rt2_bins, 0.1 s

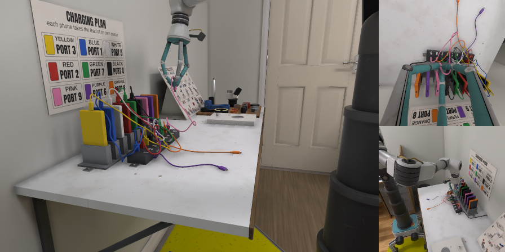R 539 -272 214, 7 19 -98, 38 90 20, 0, tips 0 -11 197, 3 2 198, -3 2 198. Base. Camera 214 562 286, 30 -92 -25, -95 -30 -2

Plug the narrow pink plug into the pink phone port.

0 144 129 130 127 128 137 157 128 128 128 128 128 128 128 128 128 128 128 128
